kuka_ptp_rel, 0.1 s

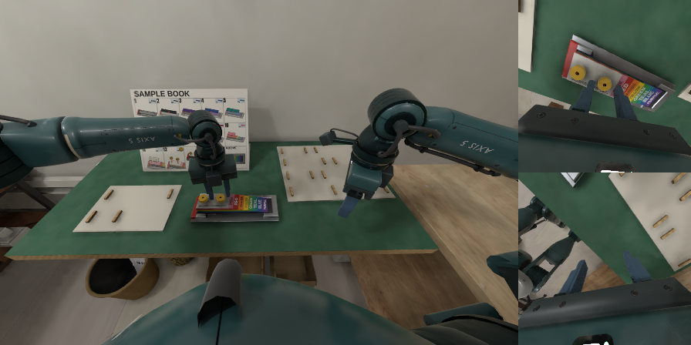R joints 78 68 -67 133 -85 102 11, 327 -253 1027, 0 0 -100, 80 -60 0, 66. L joints 95 22 -100 96 -86 82 -103, 448 50 963, 0 0 -100, 7 -100 -1, 35. Torso joints 418. Base. Camera 111 -13 1351, 72 -11 -68, -16 -99 0

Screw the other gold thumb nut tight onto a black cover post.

L: PTP_REL {A1 -0.43, A2 -0.05, A3 -0.29, A4 0.07, A5 -0.45, A6 -0.42, A7 0.17}
